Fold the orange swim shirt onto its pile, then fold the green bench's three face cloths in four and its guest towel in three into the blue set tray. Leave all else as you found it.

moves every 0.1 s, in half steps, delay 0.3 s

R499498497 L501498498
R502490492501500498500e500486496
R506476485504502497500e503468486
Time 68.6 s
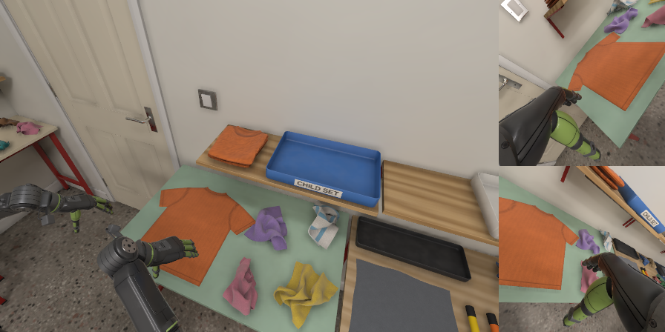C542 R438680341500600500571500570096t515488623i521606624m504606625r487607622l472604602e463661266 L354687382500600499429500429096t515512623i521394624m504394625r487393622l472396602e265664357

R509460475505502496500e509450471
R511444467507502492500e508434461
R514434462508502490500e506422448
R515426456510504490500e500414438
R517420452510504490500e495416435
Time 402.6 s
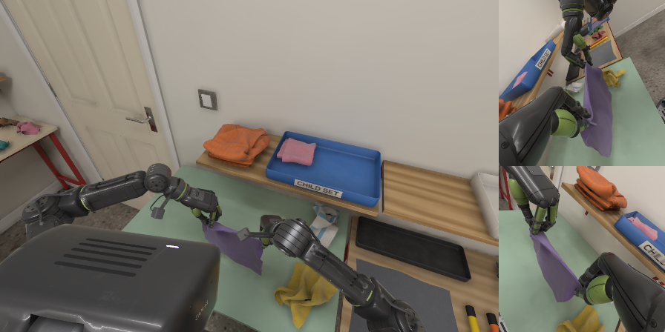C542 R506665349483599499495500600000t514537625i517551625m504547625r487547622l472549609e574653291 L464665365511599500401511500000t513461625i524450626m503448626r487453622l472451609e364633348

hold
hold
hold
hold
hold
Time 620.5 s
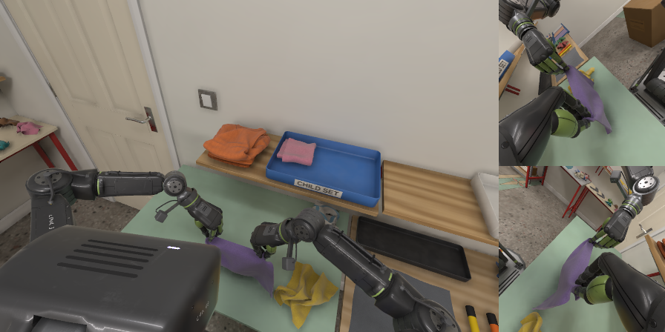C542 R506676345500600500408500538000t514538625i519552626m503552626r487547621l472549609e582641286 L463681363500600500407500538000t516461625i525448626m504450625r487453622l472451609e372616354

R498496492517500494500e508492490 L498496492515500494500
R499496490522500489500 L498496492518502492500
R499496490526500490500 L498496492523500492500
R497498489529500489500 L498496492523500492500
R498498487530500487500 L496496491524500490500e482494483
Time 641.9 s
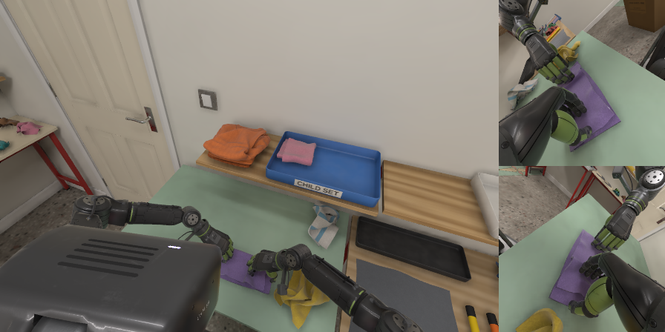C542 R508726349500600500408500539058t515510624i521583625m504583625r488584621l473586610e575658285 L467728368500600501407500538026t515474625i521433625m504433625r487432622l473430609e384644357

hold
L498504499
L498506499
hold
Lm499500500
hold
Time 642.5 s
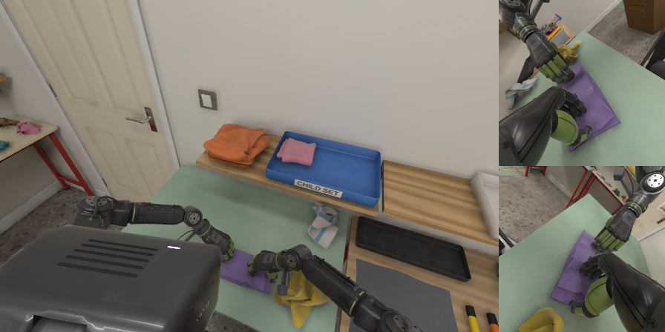C542 R508726349500600500408500539058t515510624i521583625m504583625r488584621l473586610e575658285 L467728368500600500408500538026t515474625i521433625m504433625r487432621l473430609e384645357

L498504499
hold
Lt500500499
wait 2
R501502498
R504506497 Lt500498500i500501500m501501500r500505500l500506500
R507510495501498503500 Lt501494499i500503499
R510508494 Lt501490498i500505499m500503499
R516504493e507494495 Lr500502500
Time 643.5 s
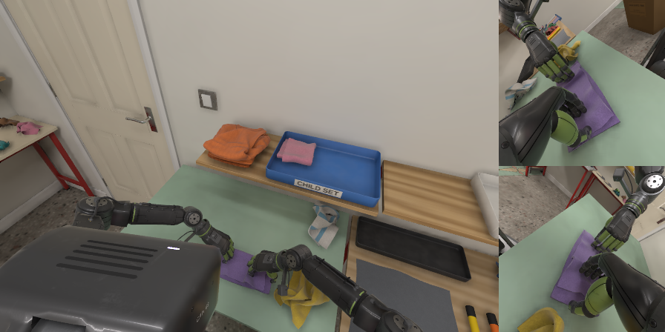C542 R508727349500600500408500539058t515510624i521583625m504583625r488584621l473586610e575659285 L467728368500600500408500538026t515474624i521433625m504433625r487433622l473430609e384645357

R519500490 Lt500496500
R522500489 Lt500500501r500502500l500501500
R519498490 Lt500502501i500501500m500501501l500502500
R516494493 Lt500503501r500502500l500502500
R511490497m500499500 Lr500502500l500502500
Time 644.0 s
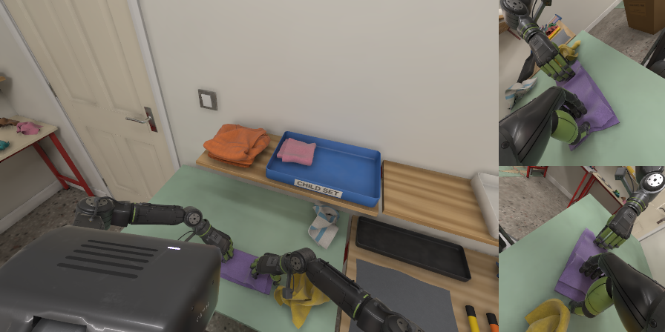C542 R513728347499600500407499538058t515510624i521584625m504584625r488584621l473586610e578658282 L467729368500600500408500538015t516466623i521436625m504435624r487438622l472436609e384645357

R504484505 Lt499503501
R495482509 Ll500501500
R487488511 Lt500503501i500500501r500501500
R482494511 Ll500501500
R480496512
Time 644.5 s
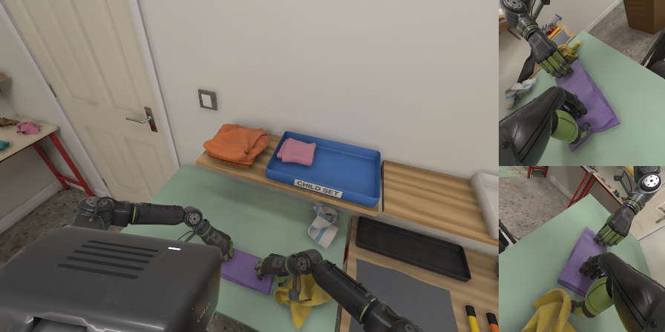C542 R515726347499600500407499538058t515510624i521584625m504583625r488584621l473586610e579657281 L467729368500600500408500538016t515467624i521436625m504436625r487440622l472438609e384645357

R480496512 Lm500501500r500501500l500501500
R482498511
R483498509 Li500501500r500501500
R487496507
R491496504 Lr500501500l500501500
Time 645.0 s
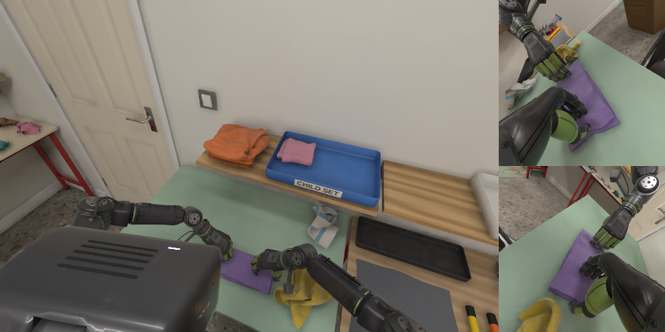C542 R510725351499600500407499538058t515510624i521584625m504583625r488584621l473586610e576658286 L467728368500600500408500538017t515468624i521437625m504437625r487441622l472440609e384645357

hold
R498498499 Lt500501500
hold
hold
R498500499 L497494498
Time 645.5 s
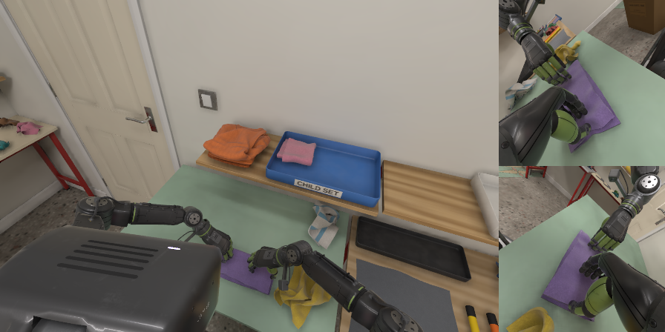C542 R508725352499600500407499538058t515510624i521584625m504583625r488584621l473586610e574658287 L467728368500600500408500538017t515468624i521437625m504437625r487442622l472441609e384645357

R497502501 L492482498
R496502503499500497500 L489470496502498501500
R495502502 L486462492505496498500
R496502500 L479462488511496497500t500505501i500495500m500496501r500493499l500492500
R498502499 L474466485516496495500
R499502497 L471468482516494495500m500496500r500492500l500491500
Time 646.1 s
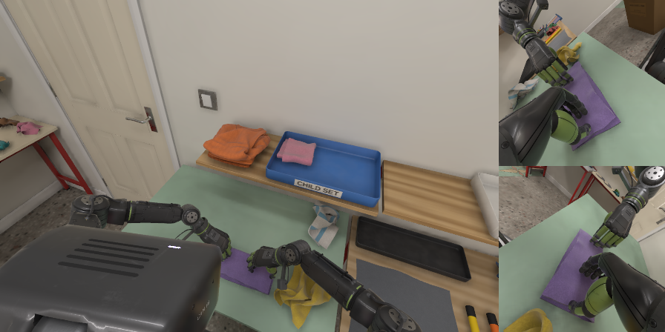C542 R507726353500600500407501538058t515510624i521584625m504583625r488584621l473586610e574658288 L464722368501600503407500536017t515469624i521437625m504437625r487442622l472441609e380642356

R499502497 L471468482516494495500t500501500r500495501
R498502499 L471470482517494494500
R500502500 L471470482517494494500e460474473
R500502500 L477474485514496496500e467478477
L484480489511496497500
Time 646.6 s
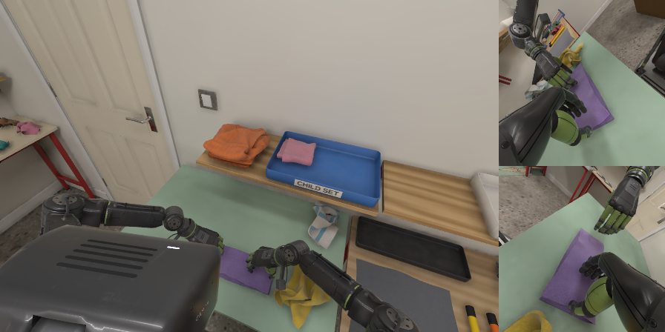C542 R507727353500600500407500538058t515510624i521584625m504583625r488584621l473586610e573659289 L457715365505598517405499532026t515473625i521433625m504433625r487433622l472430609e367635350

R501500498 L493490492
hold
L501498498
hold
hold
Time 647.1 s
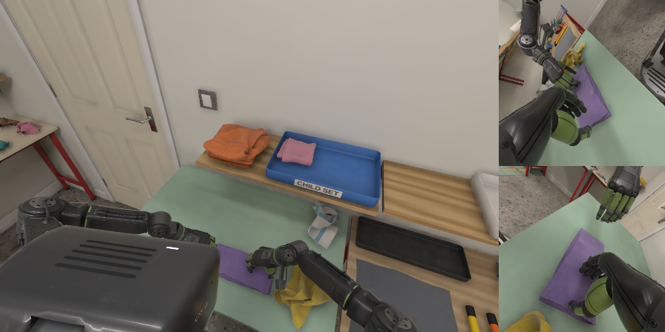C542 R507727354500600500407500538058t515510624i521584625m504583625r488584621l473586610e573659289 L454711363507597525404500529026t515473625i521433625m504432625r487433622l472430609e361632346

R500506496
R502514497
R502516497501500503500
R502512497
Rm500501501
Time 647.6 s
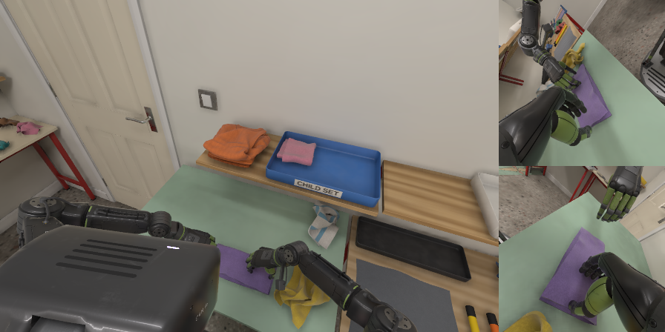C542 R507729354500600500407500538058t515510624i521584625m504583625r488584621l473586610e572660289 L453711363507597525404499529026t515473625i521433625m504432625r487433622l472430609e361632346

hold
R502508497i499500500
hold
Rt500501500m500502501
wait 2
Rt500506500i500495500m500495500r500495500l500497500
R502506497
